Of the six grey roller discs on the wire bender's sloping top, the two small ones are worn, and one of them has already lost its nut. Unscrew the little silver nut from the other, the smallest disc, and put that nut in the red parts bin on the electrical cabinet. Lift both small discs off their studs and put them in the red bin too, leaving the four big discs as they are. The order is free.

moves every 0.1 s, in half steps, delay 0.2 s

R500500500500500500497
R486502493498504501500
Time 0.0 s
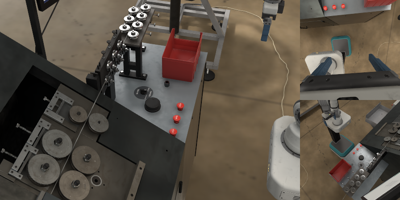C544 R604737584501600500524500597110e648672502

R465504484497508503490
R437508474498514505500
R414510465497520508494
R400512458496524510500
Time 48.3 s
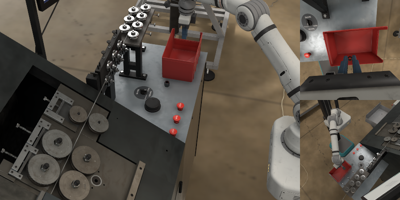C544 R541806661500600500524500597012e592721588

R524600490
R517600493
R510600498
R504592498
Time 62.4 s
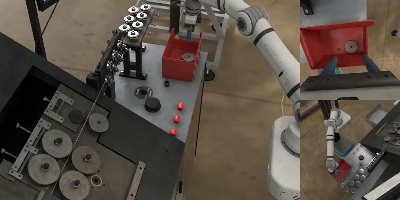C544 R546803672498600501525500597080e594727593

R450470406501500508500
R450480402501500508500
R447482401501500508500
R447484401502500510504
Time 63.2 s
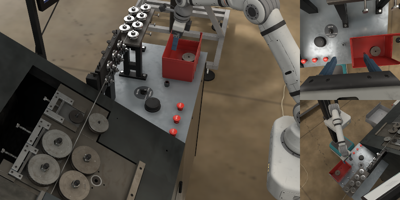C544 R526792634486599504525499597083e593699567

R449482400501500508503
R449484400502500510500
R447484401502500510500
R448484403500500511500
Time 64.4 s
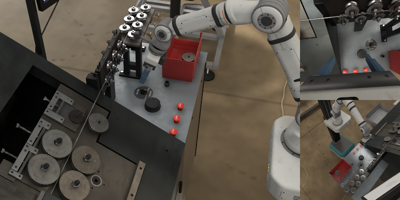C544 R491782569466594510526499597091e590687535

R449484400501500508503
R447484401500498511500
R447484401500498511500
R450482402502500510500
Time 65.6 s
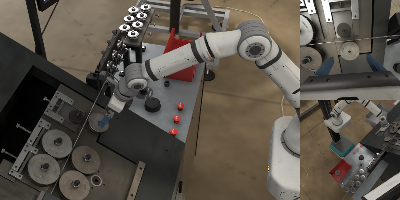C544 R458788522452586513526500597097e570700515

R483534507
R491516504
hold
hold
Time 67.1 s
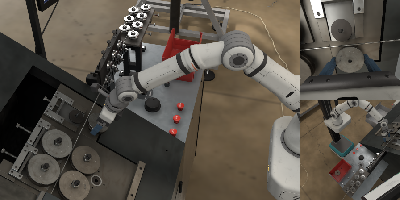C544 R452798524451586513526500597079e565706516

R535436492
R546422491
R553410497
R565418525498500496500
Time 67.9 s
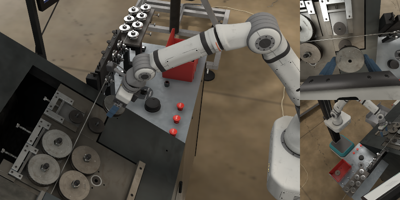C544 R471775530454588512526500597079e584689520

R550514603498500490500
R550514603498500490500
R547516602498500490500
R549516601498500490500
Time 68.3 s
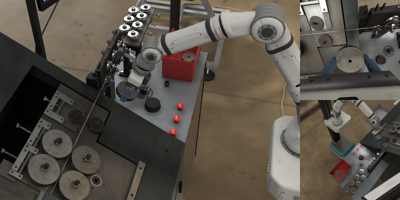C544 R482780554462592510525500597079e587688529

R550516603498500490500
R550514603498500490500
R549514601498500490500
R549514601498500490500
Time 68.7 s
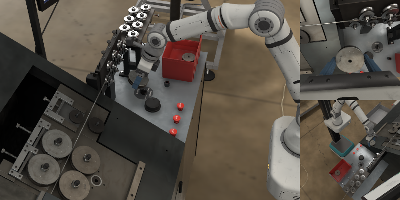C544 R492784576470595507525500597079e588689538

R549516601498500490500
R549514601499500492500
R549516601498500490500
R549514601498500490500
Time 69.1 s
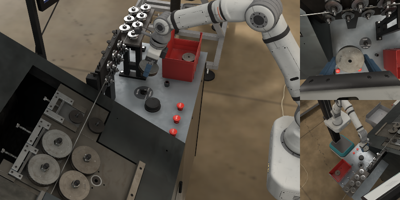C544 R501788595476597506525500597079e588693549

R549516601500500489500
R549516601500500489500
R549514601498500490500
R549514601498500490500
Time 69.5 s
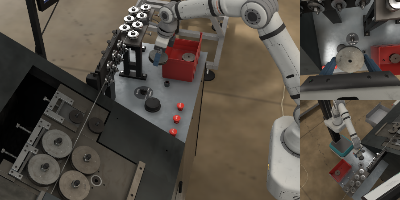C544 R511792616484599504525500597079e588699561

R549516601498500490500
R549516601498500490500
R549514601498500490500
R548514599498500490500
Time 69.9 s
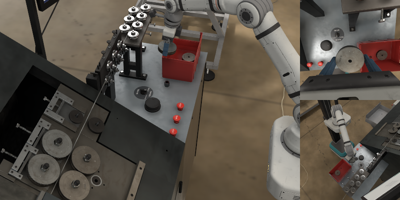C544 R521796637491600502525500597079e588709574

R546514593499500492500
R536510574500500494500
R526506552500500494500
R513500525
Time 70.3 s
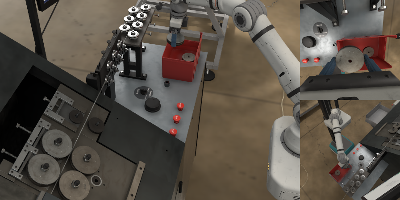C544 R531800658498600500525501597079e588724587

R505496507
hold
hold
hold
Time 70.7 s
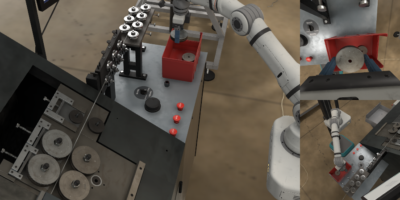C544 R533802663500600500525500597079e588727589

hold
R500520500
R500548500
R500582500
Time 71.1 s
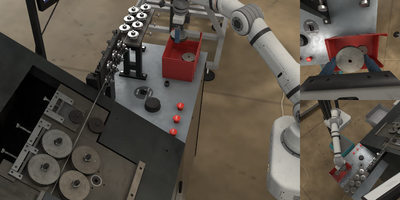C544 R533803663500600500525500597079e588728589

R500598500
R501608497
R502608499
R502600499
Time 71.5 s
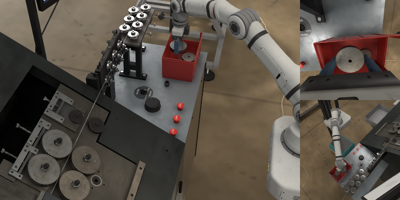C544 R533827663500600500524500597079e586736592

R502588499
R502562499
R500536500
R500512500
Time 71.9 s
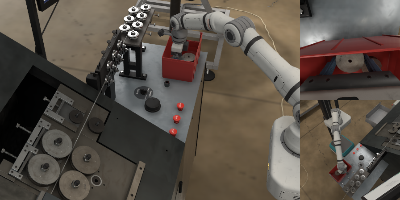C544 R533843663500600500524500597079e584746594

R502504499500500500514
R501498497500500500508
R501498497
hold
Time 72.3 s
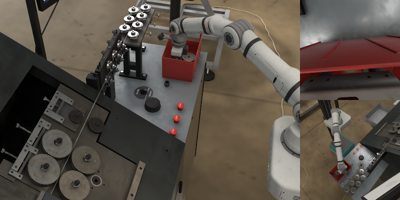C544 R533845663500600500524500597084e583748595

hold
hold
hold
hold
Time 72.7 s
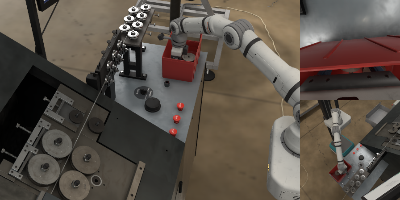C544 R533845663500600500524500597087e583748595

hold
R500478500
R500452500
R500420500
R502402499
R500392500
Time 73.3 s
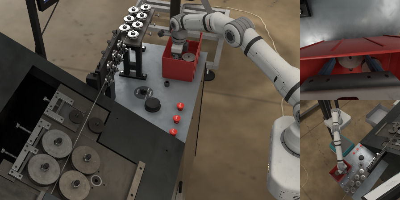C544 R533837663500600500524500597087e584742594

R502392499
R500394500
R500398500
R500420500
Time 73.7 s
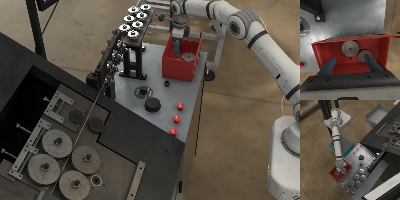C544 R533811663500600500525500597087e587731590

R502444499
R500472500
R500490500
hold
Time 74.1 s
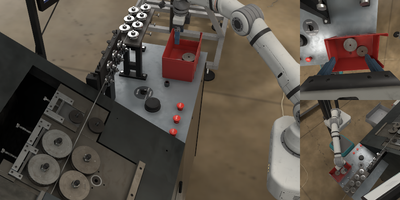C544 R533801663500600500525500597087e588727589

hold
hold
hold
hold
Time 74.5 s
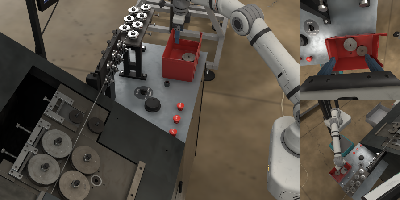C544 R533801663500600500525500597087e588728589

hold
hold
hold
hold
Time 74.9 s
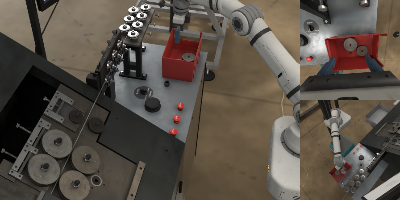C544 R533801663500600500525500597087e588728589

hold
hold
hold
hold
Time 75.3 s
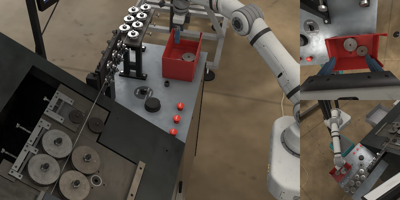C544 R533801663500600500525500597087e588728589

done
